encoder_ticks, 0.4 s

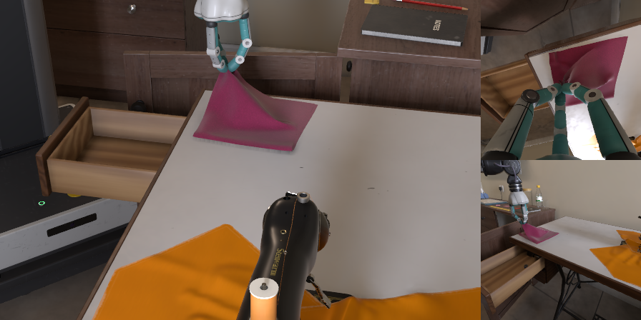R joints -12 153 155 0 -85 12, 803 165 846, 9 1 -100, 100 0 9, 0, tips 0 -6 147, 8 6 147, -6 2 146. Torso joints 611. Camera 1883 -502 1458, -71 46 -54, 54 84 0
1906,153,155,2044,1082,2189,0,0,-6,147,8,6,147,-6,2,146,611

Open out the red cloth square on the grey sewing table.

1924,121,123,2025,1279,2175,0,0,5,141,-6,-3,138,6,-4,138,611
